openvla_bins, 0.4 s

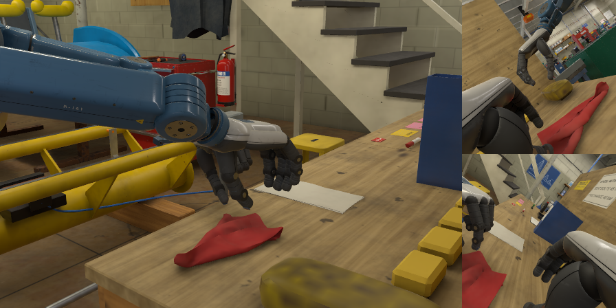R 55 69 933, 24 84 48, 69 -50 52, 50, tips 21 31 176, 30 102 178, 6 102 177, -18 103 172, -39 106 155. L -8 92 1154, 30 91 -28, -38 38 84, 19, tips 21 -38 176, 22 -95 178, 9 -62 105, -14 -57 94, -30 -55 85. Camera 1345, -1 -96 -28

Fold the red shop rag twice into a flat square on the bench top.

139 149 193 130 129 127 94 128 128 128 128 128 128 128 128 128 128 128 128 128 128 128 132 129 135 126 126 128 35 128 128 128 128 128 128 128 128 128 128 128 128 128 128 128
